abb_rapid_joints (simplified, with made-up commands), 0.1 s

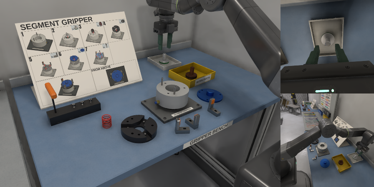R joints 4 68 24 0 89 -3, 795 -112 90, -1 0 -100, -1 -100 0, 41. Torso joints 438. Base. Camera -38 579 459, 72 -48 -51, -55 -84 1
MoveAbsJ [3.6,68.1,23.5,-0.1,88.7,-2.9], v10, fine, tool0;
g_MoveTo 41.5;
Set_torso [438.3];
Set_base [0.0,0.0,0.0];

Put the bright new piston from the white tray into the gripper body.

MoveAbsJ [3.6,68.3,23.9,0.0,87.8,-2.9], v40, fine, tool0;
Set_base [-0.1,0.0,0.0];
